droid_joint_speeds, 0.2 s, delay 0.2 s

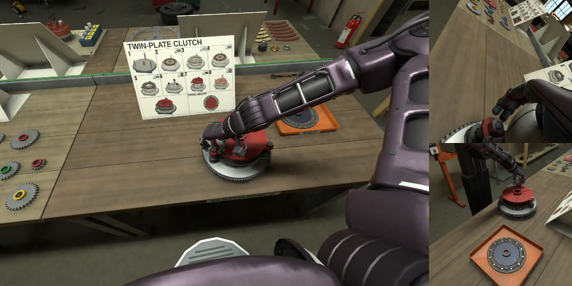R joints 113 41 -138 126 51 -23 51, 414 -63 975, 0 0 -100, 54 84 0, 28, tips 13 19 104, 20 59 105, 5 60 105, -8 34 55, -18 32 50. Torso joints 720. Base. Head -10 55. Camera 122 -15 1430, 56 -10 -82, -17 -98 0

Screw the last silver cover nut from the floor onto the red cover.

[0.16, -0.22, -0.29, -0.22, 2.49, 0.50, -2.77, 0.65, 0.000, 0.000, 0.000, 0.000, 0.000, 0.000, 0.000, 0.000, 0.000, 0.000, 0.000, 0.000, 0.000, 0.000, 0.000, -0.004, 0.000, 0.000, 0.00, 0.00, 0.00]
